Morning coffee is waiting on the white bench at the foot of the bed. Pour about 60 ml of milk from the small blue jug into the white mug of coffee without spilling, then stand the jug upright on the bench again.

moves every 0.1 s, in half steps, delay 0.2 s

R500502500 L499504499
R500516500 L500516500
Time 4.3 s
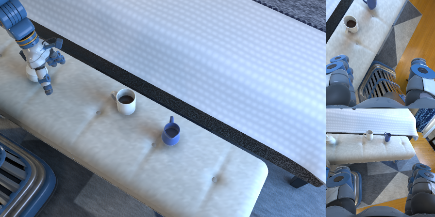C560 R406704300558561554574488434114t500428616i515570617m485570617e338605273 L432715397538589474503471404115t500572616i515429617m485429617e384596418

R500530500e500518500 L500530500e501518499
R500546500e500536500 L500546500e499536501
R499558501e501546499 L497558500e506546500
R500560500e506546497 L500560500e511546497
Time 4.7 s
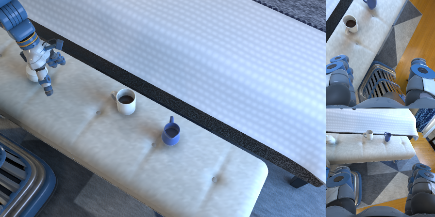C560 R406709300558561554574488434114t500428616i515570617m485570617e338609273 L432720397537589474503471404115t500572616i515429617m485429617e385600418

R500554500e501542499 L501554499e506542497
R500548500e500538500 L500550500e500540500
R499548501e499538501 L497548500e499538501
R500542500e494534503 L499542501e487534502
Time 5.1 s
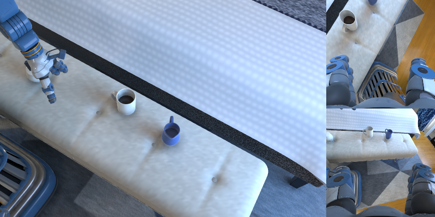C560 R406719300558561554574488434114t500428616i515570617m485570617e339619272 L432730397537589474503471404115t500572616i515429617m485429617e386610417

R500526500e490520505 L500526500e483522504
hold
hold
hold
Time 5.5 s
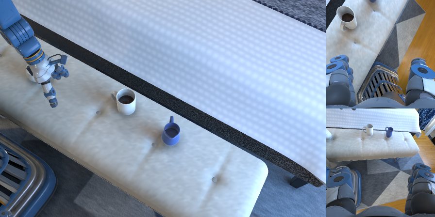C560 R406723300558561554574488434114t500428616i515570617m485570617e337624273 L431734397538589474503471404115t500572616i515429617m485429617e384615418

hold
L511516499507510498500t500499500i500502500m500502500
L527522497515522498500t500495500i500505500m500505500
R500512500 L541530494525534499500t500495500i500505500m500505500
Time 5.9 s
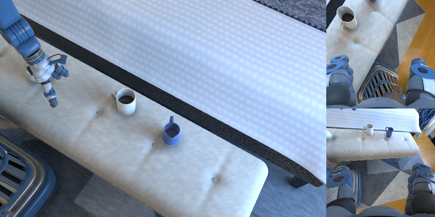C560 R406723300558561554574488434114t500428616i515570617m485570617e337624273 L433734397537589475500473404115t500572616i515430617m485430617e385615417

L551534492532542497500t500497501i500501500m500501500
L558536490535548497500t500493502i500505501m500505501
L562536491538550497500t500499500i500501500m500501500
L563538493538552497500t500495501i500505501m500505501
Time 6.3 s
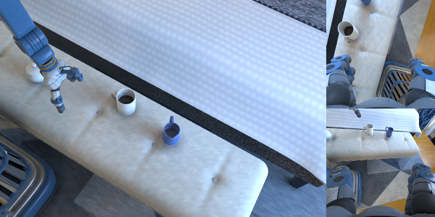C560 R406723300558561554574488434114t500428616i515570617m485570617e337624273 L443739395533593485470496405109t500566617i515434618m485434618e396619408

L563536490538552497500t500491502i500507502m500507502
L562536491538550497500t500501500i500499500m500499500
L562536491539552495500t500504498i500497499m500497499
L562538491539552495500
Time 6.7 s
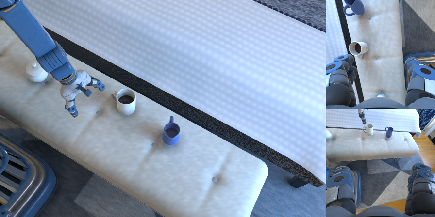C560 R406723300558561554574488434114t500428616i515570617m485570617e337624273 L457746393532595500435522427098t500560618i515439619m485439619e407625393

L563538490538550497500
L562538491537550495500i500499499m500499499
L562536491537552495500e516566390
L563534487539552495500e509576395
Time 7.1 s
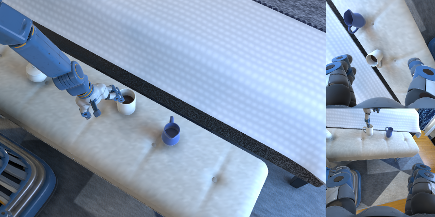C560 R406723300558561554574488434114t500428616i515570617m485570617e337624273 L471752391538592514414540467107t500565616i515436618m485436618e414637372

L561538493539550495500e503590392
L562538491537552495500e498604395
L563538490537552495500e491614406
L562538491538552497500
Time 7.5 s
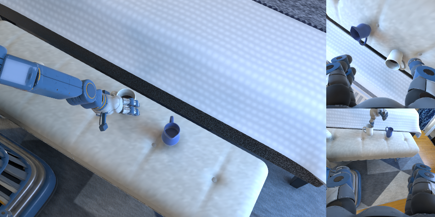C560 R406723300558561554574488434114t500428616i515570617m485570617e338623273 L485758388548585523412545517107t500566616i515436617m485436617e415655350

L562538491538552497500
L562538491537552495500
L561538493538552494500
L562540494538552494500
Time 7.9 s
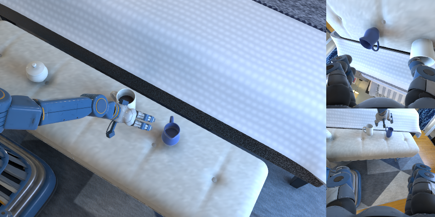C560 R406723300558561554574488434114t500428616i515570617m485570617e338624273 L499764386560576525429535562107t500566616i515436617m485436617e413681338

L562542494537550495500
L561554498528538496500
L555564504518526498500
L543558509510514498500
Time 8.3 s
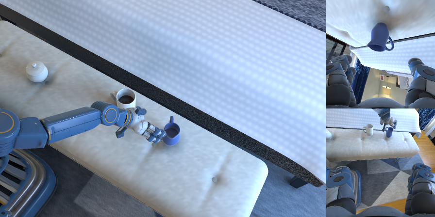C560 R406723300558561554574488434114t500428616i515570617m485570617e338624273 L513772384570568521458516589107t500566616i515436617m485436617e413704340

L527544511
L513526509
hold
hold
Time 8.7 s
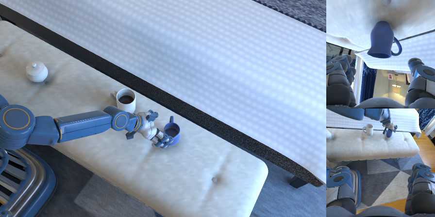C560 R406723300558561554574488434114t500428616i515570617m485570617e338624273 L520780385572567519464512592107t500566616i515436617m485436617e417711348

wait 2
L499512501
L499516501
L500520503
hold
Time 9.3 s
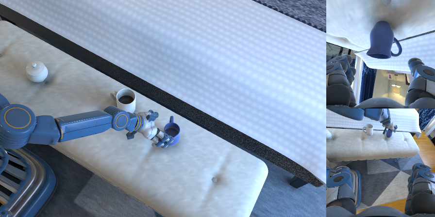C560 R406723300558561554574488434114t500428616i515570617m485570617e338624273 L520780386572567519464513592107t500566616i515436617m485436617e417711348

hold
hold
L509522502t500495500i500505500m500505500
L517534505t500490500i500510500m500510500
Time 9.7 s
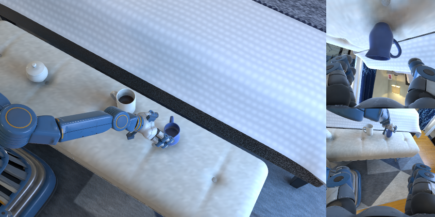C560 R406723300558561554574488434114t500428616i515570617m485570617e338624273 L520781386572567519464513592107t500566616i515436617m485436617e417712349

L524542506t500488500i500512500m500512500
L526544507t500489500i500512500m500512500
L526540507t500489500i500512500m500512500
L523534505t500488500i500512500m500512500
